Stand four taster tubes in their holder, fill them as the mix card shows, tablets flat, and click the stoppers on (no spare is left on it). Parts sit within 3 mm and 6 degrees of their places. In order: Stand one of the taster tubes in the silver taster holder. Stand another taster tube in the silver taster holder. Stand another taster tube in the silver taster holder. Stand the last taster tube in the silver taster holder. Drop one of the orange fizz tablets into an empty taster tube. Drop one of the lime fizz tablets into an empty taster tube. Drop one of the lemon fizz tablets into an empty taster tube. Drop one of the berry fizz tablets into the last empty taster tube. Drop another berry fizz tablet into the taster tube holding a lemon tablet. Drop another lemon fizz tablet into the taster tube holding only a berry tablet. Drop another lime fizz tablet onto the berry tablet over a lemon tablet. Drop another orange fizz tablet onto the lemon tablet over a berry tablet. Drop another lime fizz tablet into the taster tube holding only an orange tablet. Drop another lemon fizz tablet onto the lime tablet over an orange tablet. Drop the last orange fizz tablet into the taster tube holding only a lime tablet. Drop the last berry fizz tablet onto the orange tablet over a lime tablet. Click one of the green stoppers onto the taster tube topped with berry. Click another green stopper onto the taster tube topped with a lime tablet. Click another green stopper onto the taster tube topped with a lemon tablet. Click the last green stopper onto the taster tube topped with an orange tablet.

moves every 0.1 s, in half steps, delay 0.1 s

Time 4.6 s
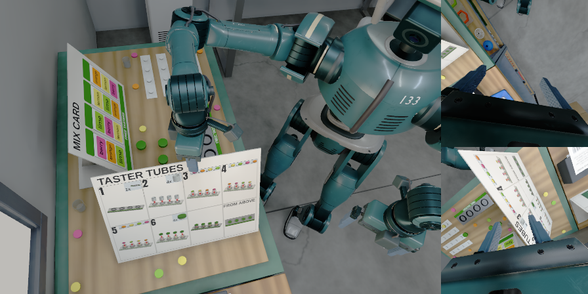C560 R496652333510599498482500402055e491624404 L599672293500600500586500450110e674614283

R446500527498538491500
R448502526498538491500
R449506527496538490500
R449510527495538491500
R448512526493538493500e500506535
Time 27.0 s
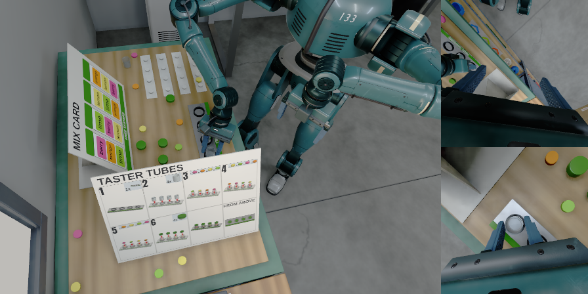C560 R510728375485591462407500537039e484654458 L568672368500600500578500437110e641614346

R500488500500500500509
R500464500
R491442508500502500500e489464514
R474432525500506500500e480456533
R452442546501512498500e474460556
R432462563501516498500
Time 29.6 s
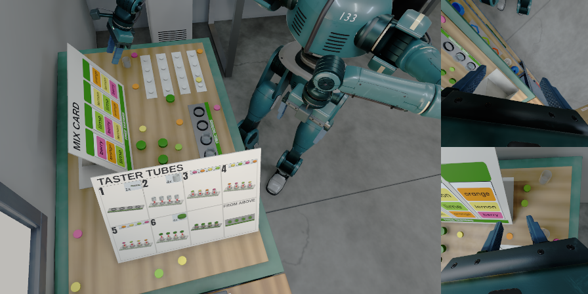C560 R416701456459589480458501591048e484640526 L568672368500600500578500437110e641614346

R401526551493522521500
R397536534492522525500
R398542514493524528500
R399548500494524529500
R417548491497518526500
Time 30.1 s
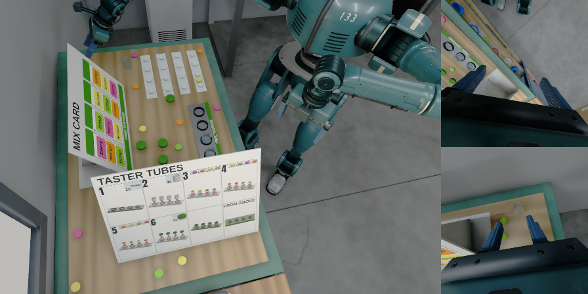C560 R389709465438577485477501597048e479645514 L568672368500600500578500437110e641614346

R446546487498512519500
R475534490
R492518494499502504500
hold
hold
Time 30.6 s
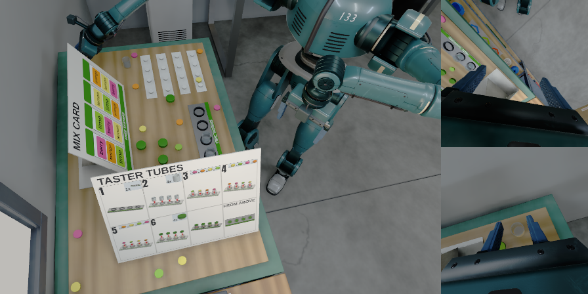C560 R379718464429570489485500599048e477650505 L568672368500600500578500437110e641614346

hold
hold
R497520500
R496540502
R497550500
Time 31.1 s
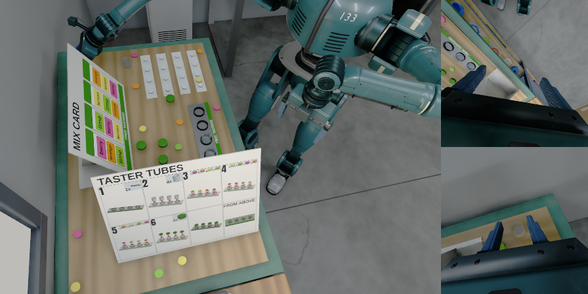C560 R379722464429570489485500599048e477652503 L568672368500600500578500437110e641614346

R500542497
R501530498
R500520500500500500476
R500510500500498500500
R500504500500496500500
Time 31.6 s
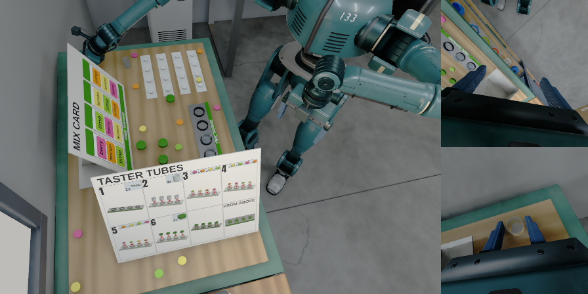C560 R378729463429569489484500599034e478657499 L568672368500600500578500437110e641614346

hold
hold
hold
R502478501500500500492e495480512
R504452501e497462529
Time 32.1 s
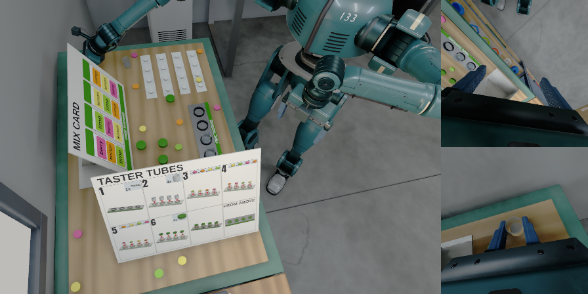C560 R379728463429569488483500599031e478656500 L568672368500600500578500437110e641614346

R518430507
R536428509501502498500
R564448514501506498500
R589474511500508497500
R605490501498508499500
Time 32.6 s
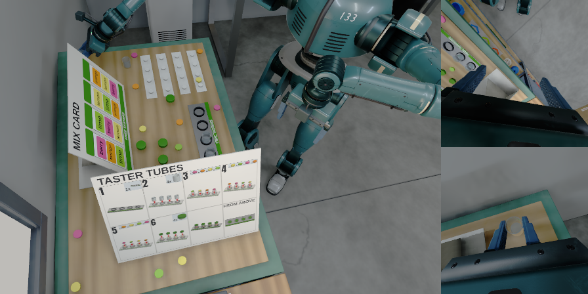C560 R391714466429570490486500599031e481645518 L568672368500600500578500437110e641614346

R608494488501510498500
R607498474501508498500
R605500464500506497500
R603502458500506497500
R599500452
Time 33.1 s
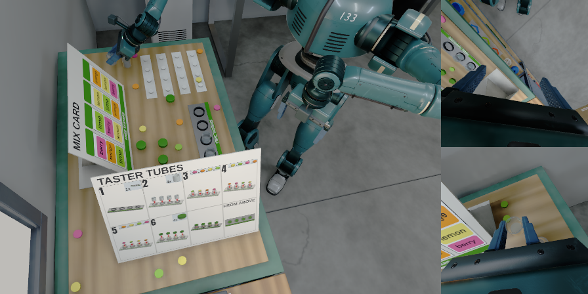C560 R419712460429571495493500600031e484644527 L568672368500600500578500437110e641614346

R596502447500502500500
R594502446e485502472
R592502441500498500500
R592502439
R592504436501496498500
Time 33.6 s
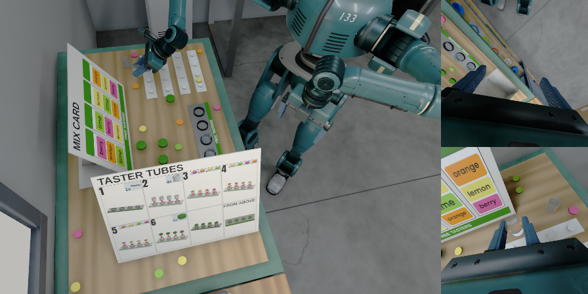C560 R444712446429570495493500600031e481645519 L568672368500600500578500437110e641614346

R590504435500496500500
R589506436500496500500e480514424
R589506436500496500500
R588504435500496500500
R589506433500496500500
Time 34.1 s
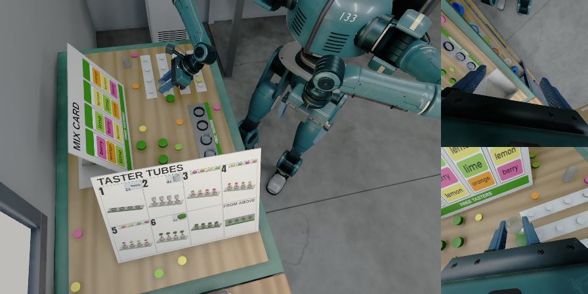C560 R468713429429570492489500599031e476650498 L568672368500600500578500437110e641614346

R589504433500494500500
R588504435500494500500e508514393
R588504435500496500500e514492379
R586506434500496500500e523476371
R581516440500496500500e534470375
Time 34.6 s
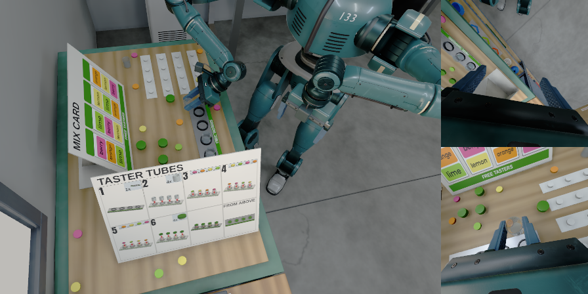C560 R492715412429570489485500599031e480652468 L568672368500600500578500437110e640614346

R568526450500496500500e539486397
R541538469e528508440
R517544488500498500500
R503532500
R500512500
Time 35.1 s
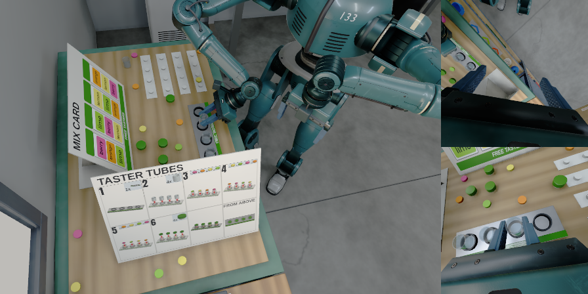C560 R502723406429569488483500599031e487653454 L568672368500600500578500437110e640614346

hold
hold
hold
R496500499
hold
R497502497
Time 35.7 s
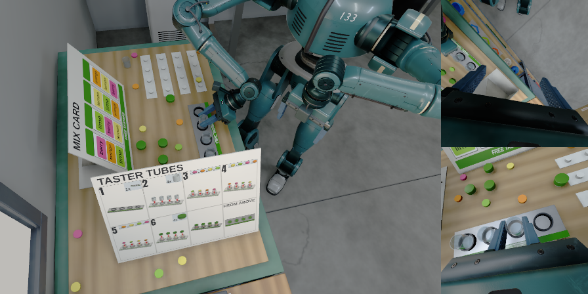C560 R501724405429569487483500598031e486653454 L568672368500600500578500437110e641614346

R498508499
R500514500
R500516500
R500514500
R500512500
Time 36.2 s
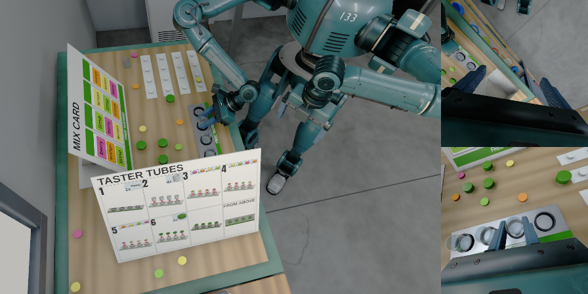C560 R501727405429569487483500598031e487655454 L568672368500600500578500437110e641614346

hold
hold
R500504500501500498515
R500504500501500498508
R500500500
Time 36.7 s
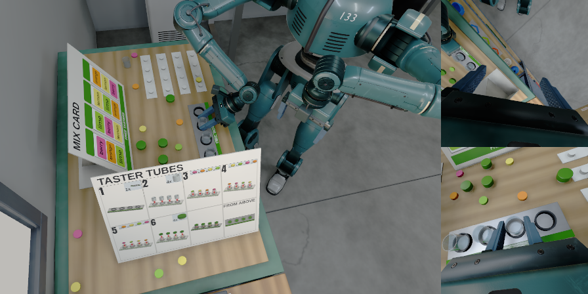C560 R501727405429570488483500598045e487655454 L568672368500600500578500437110e641614346

hold
R502496501500500500509
R500476500
R495454503498500499500
R475444524501500493500
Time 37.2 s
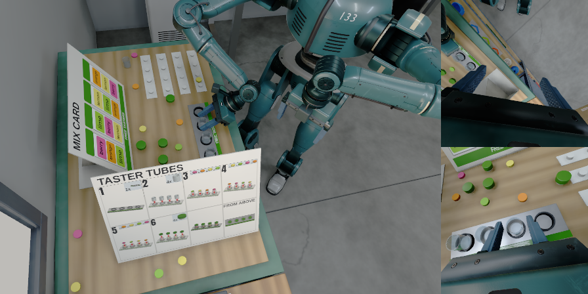C560 R501723405430570487483500598048e486653455 L568672368500600500578500437110e641614346

R453448544501500486500
R433466562504500480500e455450614
R423484571503500477500e465458630
R420494574503500477500e478468637
R423498574503500477500e492480636
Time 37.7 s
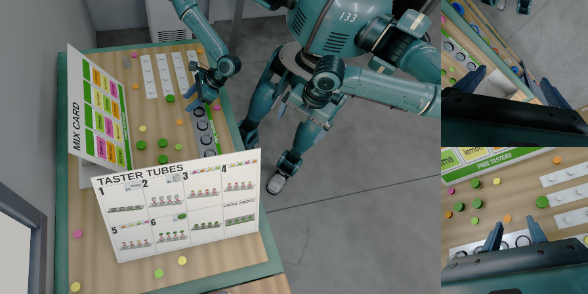C560 R484715421443581489482500598048e476642484 L568672368500600500578500437110e641614346

R423500574505500475500e504486628
R420500574505500475500e513490620
R420500574503500477500e520494607
R423498574503500477500e523496592
R425500575503500477500e524500577
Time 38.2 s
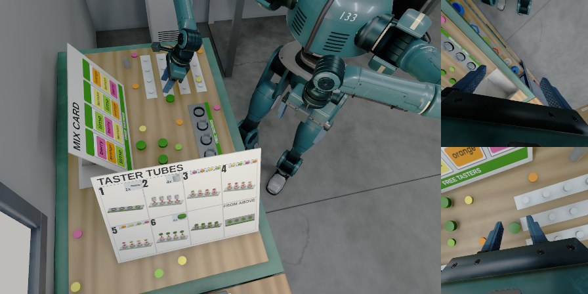C560 R463715440462592493482500598048e479639515 L568672368500600500578500437110e641613346

R423500577503500477500e523502563
R422502576503500477500e519502547
R423500574503500477500
R426502574505500478500
R426502574505500478500
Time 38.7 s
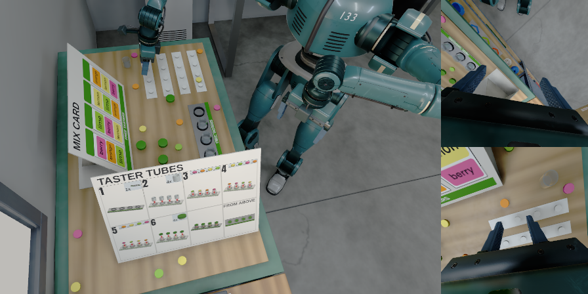C560 R442715459482598496483501599048e484639526 L568672368500600500578500437110e641613346

R424506573505500478500
R427508569505498478500
R443516554504498483500
R461520535500500490500
R482514519501500496500
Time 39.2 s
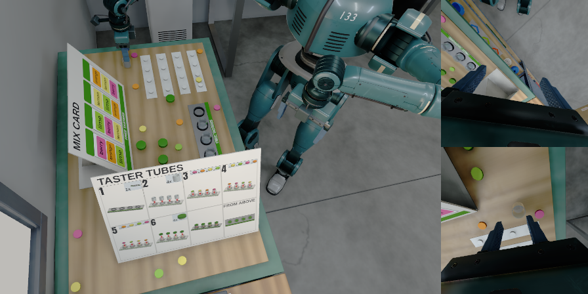C560 R426718474500600499483501598048e481641520 L568672368500600500578500437110e641613346

hold
R500500500
hold
R500504500
R499520502
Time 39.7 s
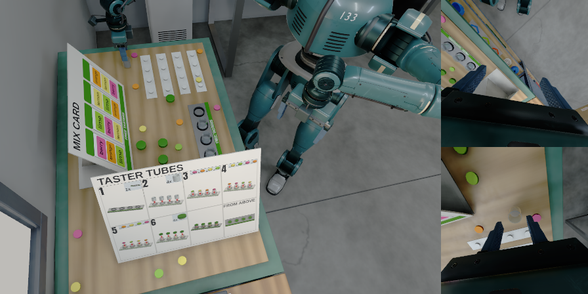C560 R425719475500600500483500598048e481641520 L568672368500600500578500437110e641613346

R499538502502500501500e495502488
R499544502
R500540500
R502532501
R500520500500500500476
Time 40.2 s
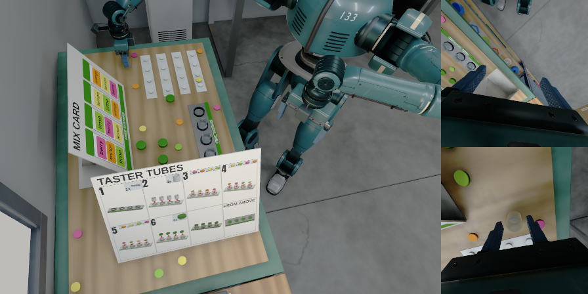C560 R425729476500600500483499598048e480643516 L568672368500600500578500437110e640613346

R500510500500498500500
R500502500500494500500
hold
hold
hold
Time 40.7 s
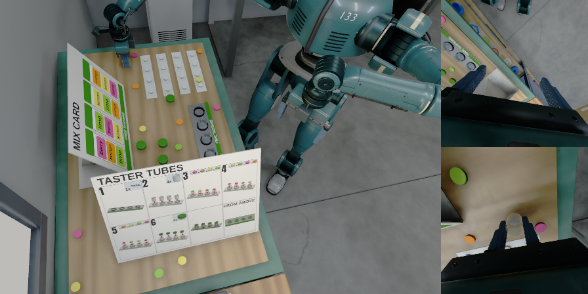C560 R425730476500600500480499598031e480643516 L568672368500600500578500437110e640613346

R501478498
R508454494
R529438477
R552436460498500499500
R571452445
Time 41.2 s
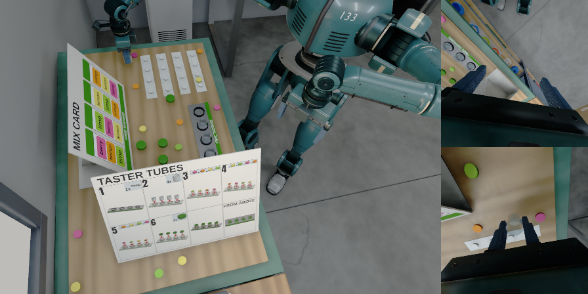C560 R431718471499600500480500598031e482640521 L568672368500600500578500437110e640613346

R583474437
R587492432
R587500432
R587502432e489492478 Le502500501
R590500432
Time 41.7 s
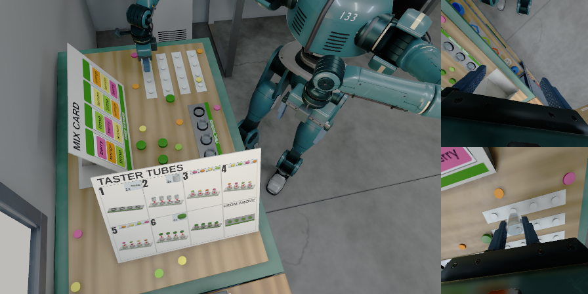C560 R454715454500600500480500598031e481639521 L568672368500600500578500437110e641613346

R589498431
R590500432
R590500432
R587500432e483492442
R587502432e484490432
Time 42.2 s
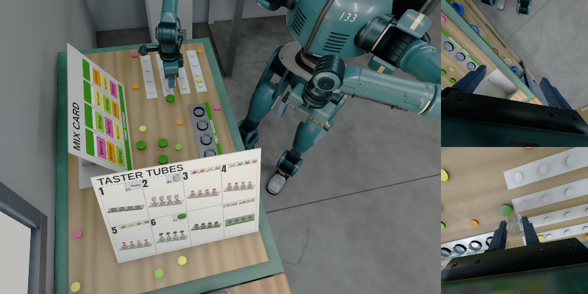C560 R477715437500600500480500598031e477637508 L568672368500600500578500437110e641613346

R587506432e487494419
R583518434
R575528440
R553538458
R531540479
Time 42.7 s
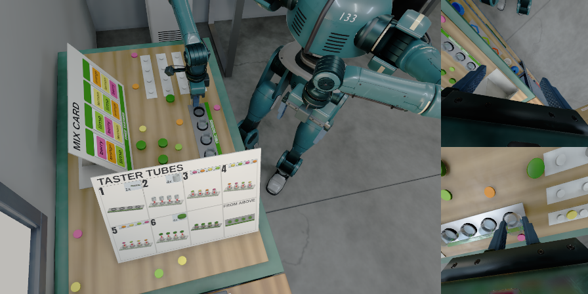C560 R498721421500600500480500598031e475639488 L568672368500600500578500437110e641614346

R511526493
R504510498
hold
hold
R499502502
R497508500
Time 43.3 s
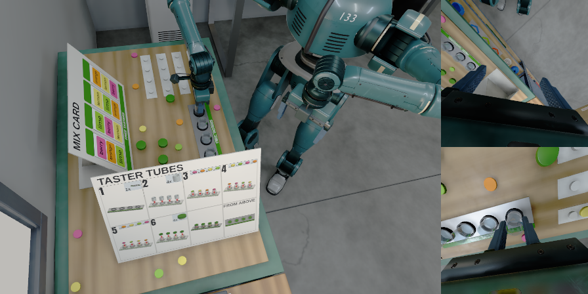C560 R499724420500600500480500598031e476641486 L568672368500600500578500437110e641614346

R499514502
R500516500
R500514500
R500512500
R500508500502500501500
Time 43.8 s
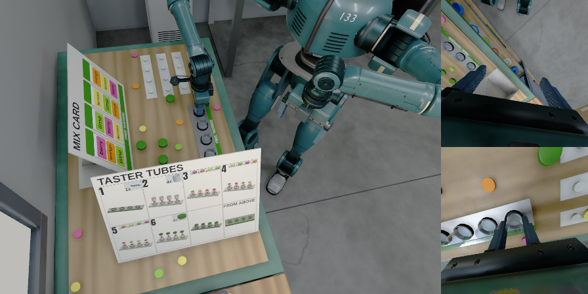C560 R499727421500600500480500598031e476642485 L568672368500600500578500437110e641614346

hold
hold
R500500500500500500515
R500500500500500500508
hold
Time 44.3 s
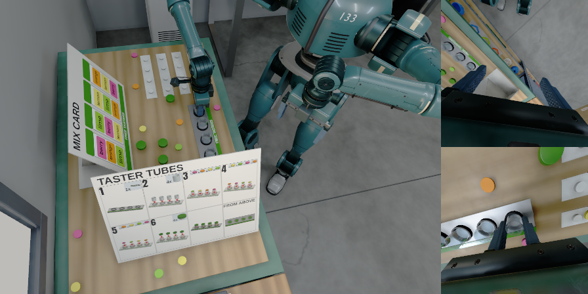C560 R499728421499600500480500598036e476642485 L568672368500600500578500437110e641614346

hold
R500496500
R500478500
R494458498498500499500
R474448484498500499505
